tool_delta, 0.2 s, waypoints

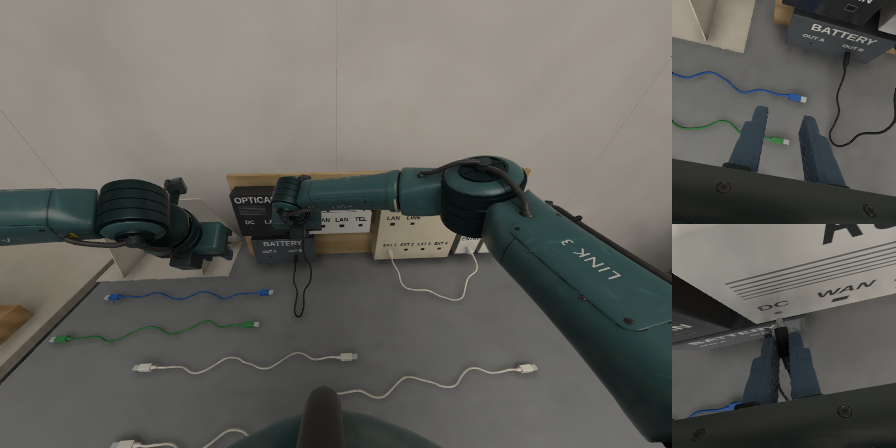R -92 386 481, -2 84 54, 100 0 5, 11. L -241 324 330, -3 85 52, 100 0 5, 30. Base. Camera 1335, 0 60 80, 100 0 0

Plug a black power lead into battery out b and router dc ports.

R505500503500500500490 L500500500500500500500 B500501500
